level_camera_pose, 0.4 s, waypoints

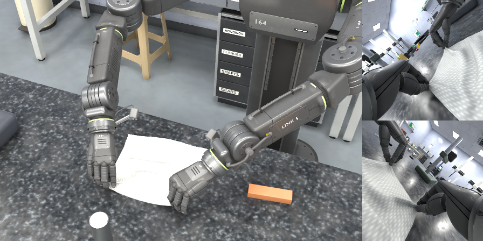R -165 813 633, 4 94 -33, 10 -34 -94, 0, tips 11 34 105, 17 44 106, 2 43 106, -11 38 102, -24 40 92. L -16 811 577, -29 94 -16, 84 33 44, 0, tips 12 -35 105, 18 -43 106, 4 -39 106, -11 -38 102, -24 -40 92. Camera 836, 0 70 72, 100 0 0
R459703408504594467510466406000t500500500i500500500m500500500r500500500l500500500 L496703394471594484584533544000t500500500i500500500m500500500r500500500l500500500

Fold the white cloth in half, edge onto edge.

R458704406504594466510466407000t505527487i500484493m502492496l500501500 L495704392470594484583534544000t503475488i497517493m500508495l500499500
